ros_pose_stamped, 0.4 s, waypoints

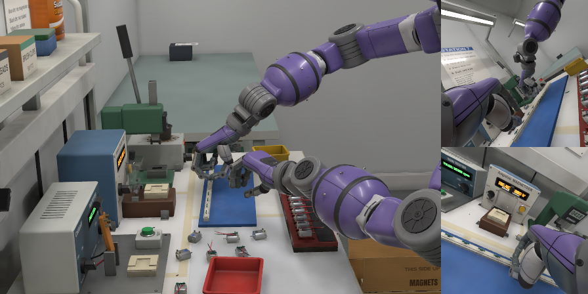R 610 -262 40, 5 13 -99, 100 -8 4, 0, tips 17 40 106, 19 52 108, 6 44 68, -10 41 61. L 522 -97 83, 48 -48 -73, -47 57 -68, 10, tips 15 -34 124, 21 -59 126, 4 -59 125, -12 -60 122. Base. Camera 491 1248 570, 6 -96 -28, -100 -5 -3
right_pose: {position: {x: 0.6098, y: -0.2616, z: 0.0396}, orientation: {x: -0.733, y: -0.677, z: -0.059, w: 0.030}}
right_gripper: {position: 0.0000}
right_thumb: {thumb_x: 0.0174, thumb_y: 0.0395, thumb_z: 0.1059}
right_index: {index_x: 0.0191, index_y: 0.0517, index_z: 0.1077}
right_middle: {middle_x: 0.0061, middle_y: 0.0437, middle_z: 0.0680}
right_ring: {ring_x: -0.0099, ring_y: 0.0412, ring_z: 0.0606}
left_pose: {position: {x: 0.5221, y: -0.0966, z: 0.0835}, orientation: {x: -0.325, y: 0.872, z: -0.332, w: 0.152}}
left_gripper: {position: 0.0100}
left_thumb: {thumb_x: 0.0147, thumb_y: -0.0342, thumb_z: 0.1243}
left_index: {index_x: 0.0211, index_y: -0.0592, index_z: 0.1256}
left_middle: {middle_x: 0.0041, middle_y: -0.0592, middle_z: 0.1254}
left_ring: {ring_x: -0.0125, ring_y: -0.0601, ring_z: 0.1218}
base: {forward: 0.0000, left: 0.0000, turn_left: 0.000}

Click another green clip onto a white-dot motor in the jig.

right_pose: {position: {x: 0.5449, y: -0.2197, z: 0.0660}, orientation: {x: -0.733, y: -0.677, z: -0.059, w: 0.031}}
right_thumb: {thumb_x: 0.0175, thumb_y: 0.0424, thumb_z: 0.1046}
right_index: {index_x: 0.0193, index_y: 0.0496, index_z: 0.1062}
right_middle: {middle_x: 0.0060, middle_y: 0.0437, middle_z: 0.0682}
right_ring: {ring_x: -0.0099, ring_y: 0.0413, ring_z: 0.0606}
left_pose: {position: {x: 0.5219, y: -0.0965, z: 0.0837}, orientation: {x: -0.326, y: 0.872, z: -0.331, w: 0.152}}
left_gripper: {position: 0.0103}
left_thumb: {thumb_x: 0.0147, thumb_y: -0.0340, thumb_z: 0.1244}
left_index: {index_x: 0.0210, index_y: -0.0594, index_z: 0.1258}
left_middle: {middle_x: 0.0041, middle_y: -0.0594, middle_z: 0.1255}
base: {forward: -0.0001, left: 0.0000, turn_left: 0.000}
